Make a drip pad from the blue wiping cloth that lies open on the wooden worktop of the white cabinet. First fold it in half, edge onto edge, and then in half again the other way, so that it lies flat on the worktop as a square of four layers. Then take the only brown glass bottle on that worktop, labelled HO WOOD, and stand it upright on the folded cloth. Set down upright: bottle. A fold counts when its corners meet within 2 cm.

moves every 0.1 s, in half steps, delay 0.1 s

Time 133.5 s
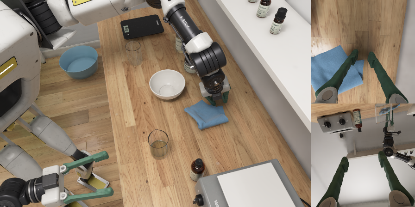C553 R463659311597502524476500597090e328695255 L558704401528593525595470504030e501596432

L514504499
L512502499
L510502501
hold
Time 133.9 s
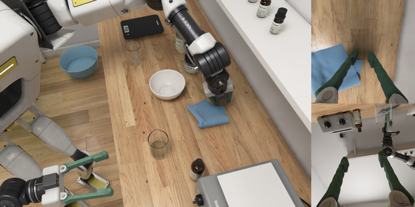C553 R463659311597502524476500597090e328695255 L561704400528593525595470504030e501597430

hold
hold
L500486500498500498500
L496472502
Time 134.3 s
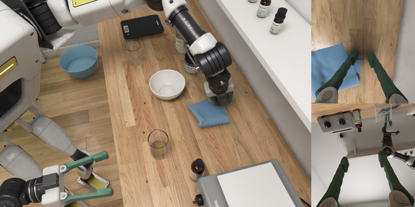C553 R463660311597502524476500597090e329695255 L561704400528593525595470504030e501596431

L485472509
L474482518
L467490525
L467496527
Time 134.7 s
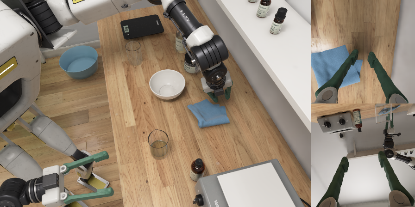C553 R463659311597502524476500597090e328695255 L557698403529592525595469504030e500593438

L472506523
L476516518
L485520511
L493520505
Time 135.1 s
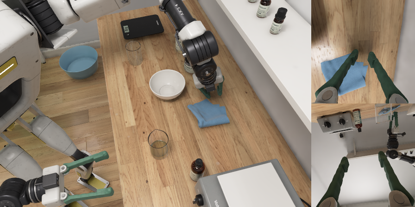C553 R463659311597502524476500597090e328695255 L552700407530592524595469504030e499594443

L498514502
hold
hold
hold
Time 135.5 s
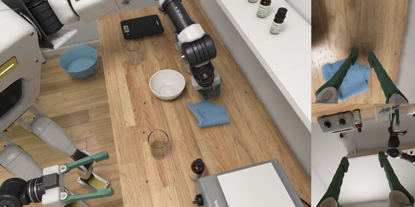C553 R463659311597502524476500597090e329695255 L551703408529592525595469504030e499595444

L500500500
L500502500
hold
L500502500
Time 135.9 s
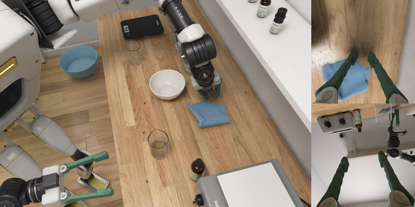C553 R463659311597502524476500597090e329695255 L551703408529592525595469504030e499595444

L502502498
L506504499
L510504497
L515502495
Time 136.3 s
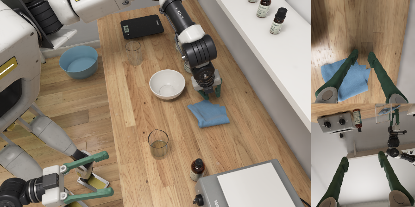C553 R463659311597502524476500597090e328695255 L552704408529592525595469504030e500596443

L515502495
L515504495
L517502496
L519504494
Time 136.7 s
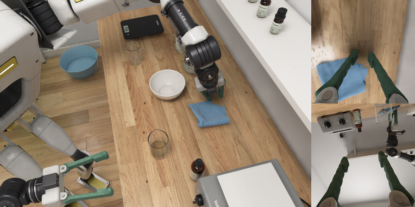C553 R463659311597502524476500597090e329695255 L555704407529593525595469504030e500597440

L521504492
L519502492
L517502492
L515502493
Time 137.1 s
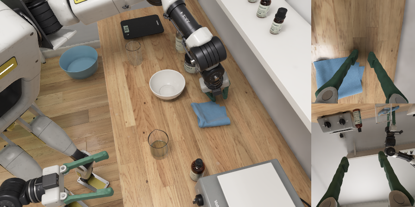C553 R463659311597502524476500597090e328695255 L559704405529593525595469504030e500597438

L513502495
L511502495
L508502497
hold
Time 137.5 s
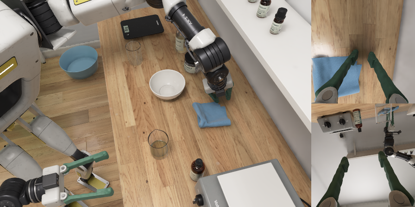C553 R463659311597502524476500597090e328695255 L561704404529593524595469504030e501598435

hold
hold
hold
hold
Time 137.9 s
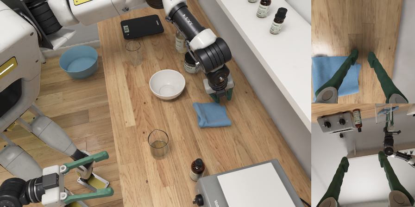C553 R463659311597502524476500597090e328695255 L562704404529593524595469504030e501598435

L502502498
L506502497
L508502497
L510502497
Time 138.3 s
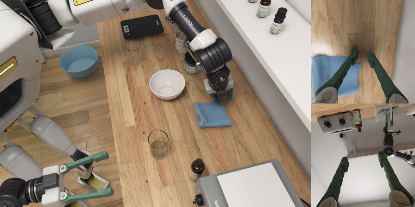C553 R463659311597502524476500597090e328695255 L563704403529592524595469504030e501598434

L511502495
L511502493
L511502493
L511502491
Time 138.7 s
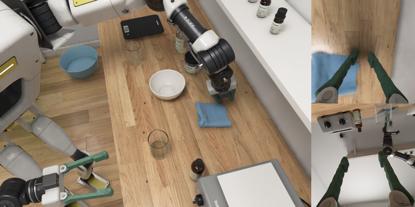C553 R463659311597502524476500597090e329695255 L565704402529593524595469504030e501599431

L509502489
L507502491
L507502493
L507502493
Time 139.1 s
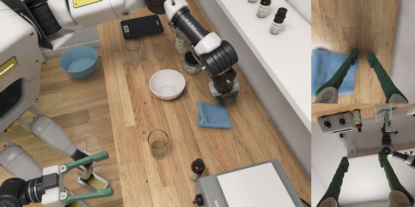C553 R463659311597502524476500597090e329695255 L567704400529592525595469504030e501600429

L505502494
hold
hold
hold
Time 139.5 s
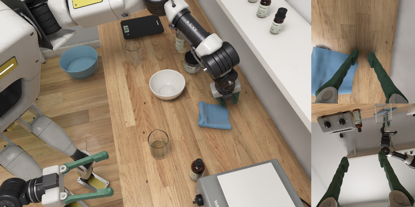C553 R463659311597502524476500597090e328695255 L567704399529593525595469504030e501600428

L500490500500502498500
L502480502500506496500
L501480508497512494500
L497490512495518493500
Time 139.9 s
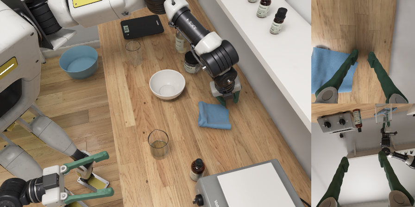C553 R463660311597502524476500597090e329695255 L568701399532592523594467501030e501598432

L496496516495520493500
L496502516495516493500
L497510512496508496500e496512544
L497516508e500522522
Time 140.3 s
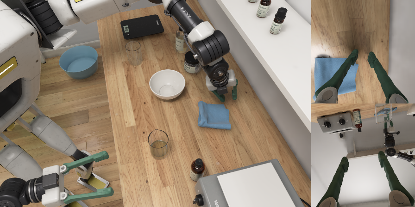C553 R463659311597502524476500597090e328694255 L567700402538591516592463491030e500596442

Re500498502 L500512504
hold
hold
hold
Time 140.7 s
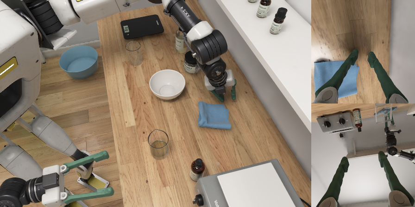C553 R463659311597502524476500597090e329695255 L567703403539591515592462490030e500599444

L500500500
hold
L500502500
L500502498
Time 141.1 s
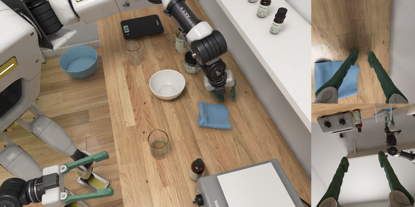C553 R463660311597502524476500597090e328695255 L567703403539591515592462490030e500599445

L501502494
L503502490
L505502490
L505502490
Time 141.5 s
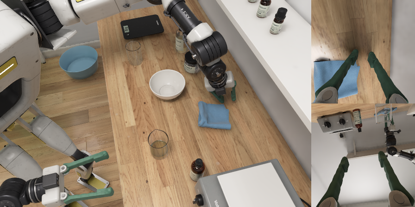C553 R463659311597502524476500597090e328695255 L567703402539591515592462490030e500599443

L505502490
L505502488
L505502488
L505502488
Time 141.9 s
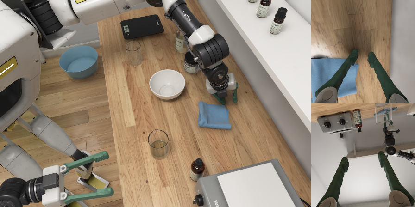C553 R463659311597502524476500597090e329695255 L568704400539591515592462490030e501600440

L503504490
L503504494
L503504494
hold
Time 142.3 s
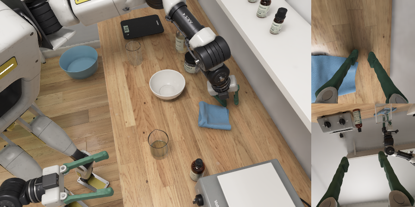C553 R463659311597502524476500597090e328695255 L569704398539591515592462490030e501600438

L502504496
hold
hold
L500502496
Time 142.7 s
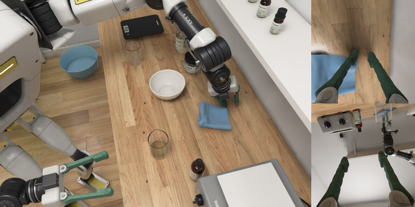C553 R463659311597502524476500597090e328695255 L569704398539591515592462490030e501600438

L501502494
L501502494
L503502494
hold
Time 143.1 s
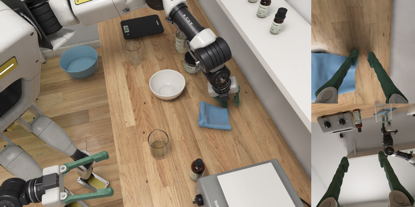C553 R463660311597502524476500597090e328695255 L569704396539591515592462490030e501600437

L500502500
L499502508
L497500514
L496494518
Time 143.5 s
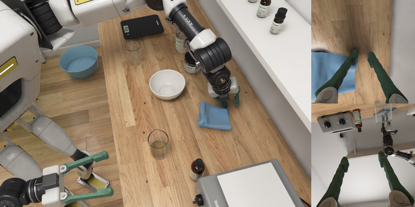C553 R463659311597502524476500597090e328695255 L569704396539591515592462490030e501601437

L496484516
L491472507
L482466496500500502515
L475466486505502507500
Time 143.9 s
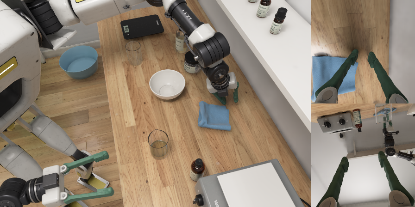C553 R463659311597502524476500597090e328695255 L567699399539591515592462490030e500597442

L470474479511502513500
L470482473515502515500
L471488469516504518500e501484424
L469492467516504518500e498482415
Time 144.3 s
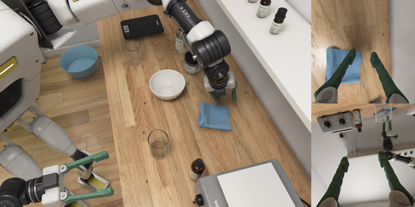C553 R463659311597502524476500597090e328695255 L562694395532592520594470487045e500595434

L469492467514502517500e492484415
L467496467515502515500e492486419
L469498467513502513500e488492422
L473494467511502513500e485494426
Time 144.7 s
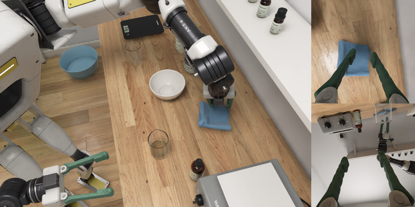C553 R463660311597502524476500597090e329695255 L554693388521593530597484481045e499592416

L474500473509502511500
L486498483
L494502495502500502500
hold
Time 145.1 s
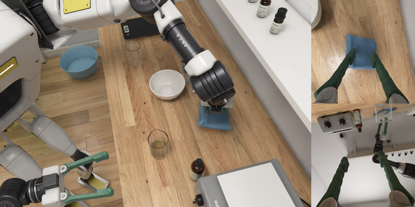C553 R463660310597502524476500597090e329695255 L550692382515592535598492479045e497591405

hold
hold
hold
L511510491500500504500
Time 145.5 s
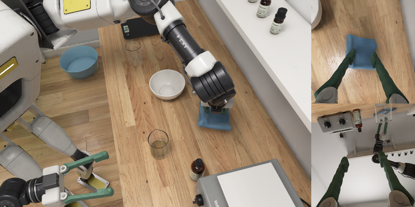C553 R463660311597502524476500597090e328695255 L550693382514592536598493479045e497592404

L520522484499500510500
L514528479499502510500
L506526478499502508500
L500520482
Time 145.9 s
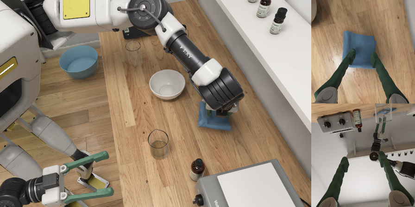C553 R463660311597502524476500597090e329695255 L552697379509593535598499479045e495600394

L496516483
L493514485
L496512483
L498510484
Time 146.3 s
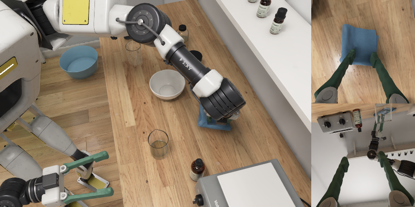C553 R463659311597502524476500597090e329695255 L552700375508593535598500479045e494603391

L498510484
L497510486
L497508486
L497508488
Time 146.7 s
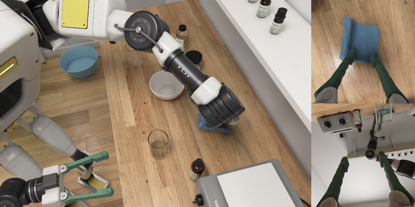C553 R463660311597502524476500597090e329695255 L551703372508593535598500479045e493605387

L497508490
L499504494
hold
hold
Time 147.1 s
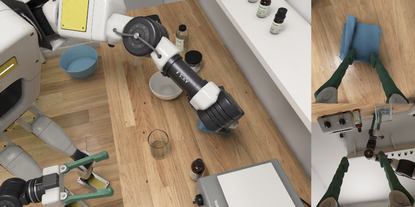C553 R463659311597502524476500597090e329695255 L550704370508593535598500479045e492607385

hold
L500502500
L500504500
L500506500
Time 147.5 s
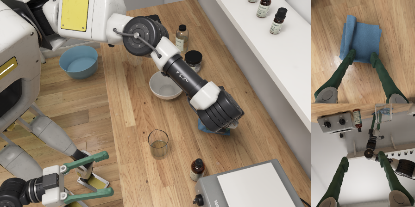C553 R463659311597502524476500597090e329695255 L550704370508593535598500479045e492607385

L500506500
hold
hold
hold
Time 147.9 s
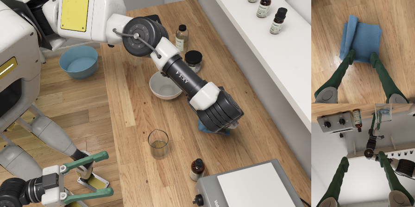C553 R463659311597502524476500597090e329695255 L550704370508593535598500479045e492607385

hold
L500484500
L500468500500502500495
L502464502500514500500
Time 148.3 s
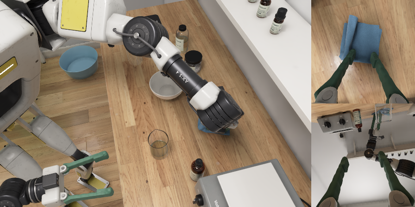C553 R463660311597502524476500597090e328695255 L550703370508593535598500479045e492606385

L499466508500528500500
L500468516500540500500
L500472520500548502500
L498476524500552502500
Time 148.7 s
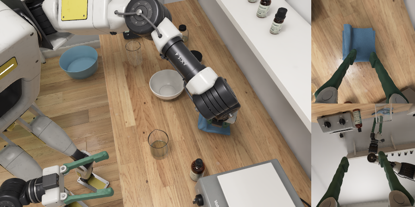C553 R463659311597502524476500597090e328695255 L551696371515593533592499460040e495596395

L495478528500556500495
L495486528500560500500e506454585
L495496526500560502500e506472587
L496500522500560502500e507492589
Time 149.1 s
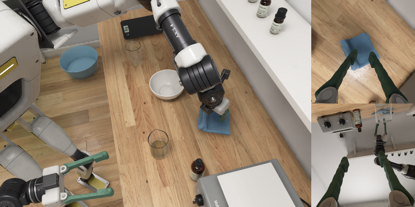C553 R463660311597502524476500597090e328695255 L550691377527593524566500425035e497584413

L496500516500558500500e507508589
L497504514500556500500e506518587
L497504512500554502500e503528589
L497504512500552502500e502536581
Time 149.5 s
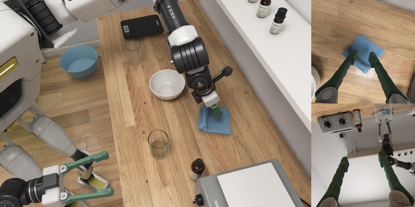C553 R463659311597502524476500597090e329695255 L549691381535593508522500402035e498587437

L499504510500550500500e497528574
L499504508498546500500e492514563
L499504508498540500500
L500500504500524500500
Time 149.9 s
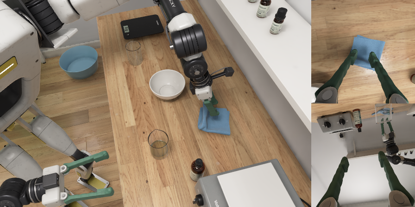C553 R463660311597502524476500597090e328695255 L548692383536593495485500401035e497591451

hold
hold
L495516489500500500507
L487528485
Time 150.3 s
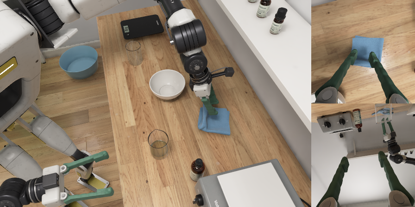C553 R463659311597502524476500597090e329695255 L548692383535593493479501402035e497591452

L483530488
L484526494
L482522500
L482516502
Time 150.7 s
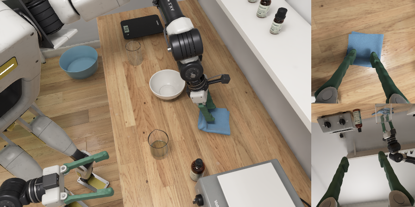C553 R463660311597502524476500597090e329695255 L545699381535593493478501402042e498595449

L485512505
L485512505
L486512503
L490512501
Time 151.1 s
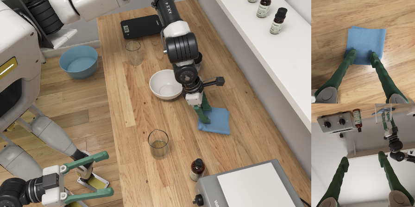C553 R463659311597502524476500597090e329695255 L541702382535593493478501402042e498596451

L492512501
L492510501
L496506502
hold
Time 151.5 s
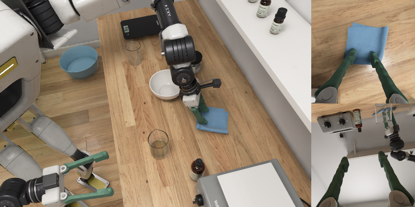C553 R463660311597502524476500597090e329695255 L540704382535593493478501402042e498597451

hold
hold
hold
L500502500
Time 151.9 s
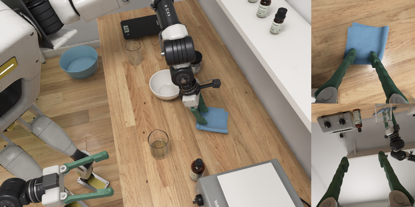C553 R463659311597502524476500597090e329695255 L539704382535593493478500402042e498597451

L500506500
L500508500
L500508500
hold
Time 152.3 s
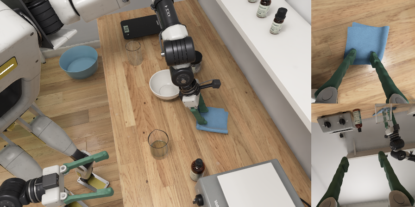C553 R463659311597502524476500597090e329695255 L540705382535593493479500402042e498597451

L500508502
hold
hold
L504488500
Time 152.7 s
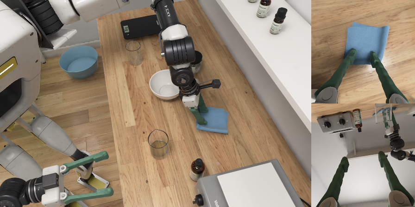C553 R463659311597502524476500597090e328695255 L540705382535593492478500402042e498597451

L508476499500498502528
L508468499498488502500
L504464500496476500500
L502464504496466500500
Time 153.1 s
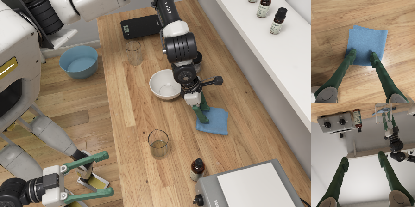C553 R463660311597502524476500597090e329695255 L541700382535594493482499402042e498596451

L503466508494458499538
L503474508494454499500
L501484512494452501500e502488478
L499490512494452501500e503488474
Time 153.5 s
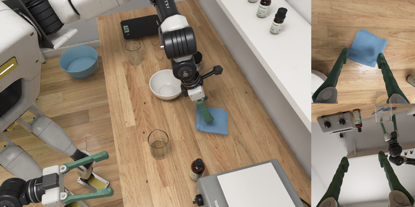C553 R463659311597502524476500597090e329695255 L541693384536593500513495401090e498593448

L499490512494452501500
L499492512494452501500
L499494512494454499500e500486476
L499494514494454499500e498478476
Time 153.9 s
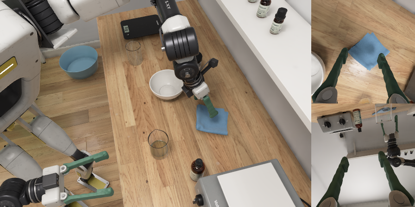C553 R463659311597502524476500597090e328694255 L541691386534594508548490413090e498591444

L497494514494454501500e500488484
L496496516494456501500e499490486
L496500518496458502500e498482484
L496498516496460502500e497484486
